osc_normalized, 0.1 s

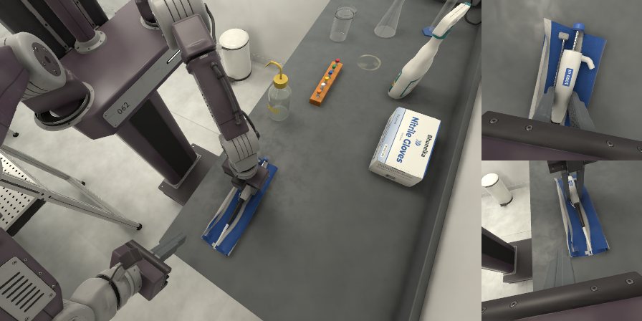R 420 -300 102, -2 64 -77, 100 2 0, 0. L 481 -78 18, 0 0 -100, 100 2 0, 25. Camera 642 -250 661, -32 33 -89, 84 52 -11

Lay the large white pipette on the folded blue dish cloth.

[0.000, 0.000, 0.000, 0.000, 0.000, 0.000, 1.00, 0.001, 0.000, 0.004, 0.000, 0.000, 0.000, 0.20]
